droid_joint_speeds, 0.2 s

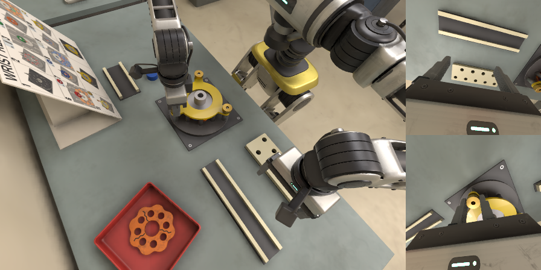R joints 93 0 -94 77 -86 86 -89, 433 71 88, 0 0 -100, -25 -97 0, 28. L joints 85 91 -78 120 -86 97 -145, 324 400 132, 0 0 -100, 11 -99 0, 99. Torso joints 368. Base. Camera 547 384 566, -27 -37 -89, -89 45 8

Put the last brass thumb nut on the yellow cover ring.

[0.02, 0.01, -0.02, 0.02, 0.02, -0.03, 2.09, 1.00, 0.00, 0.00, 0.00, 0.00, 0.00, 0.00, 0.00, 0.10, 0.000, 0.000, 0.000, 0.00]
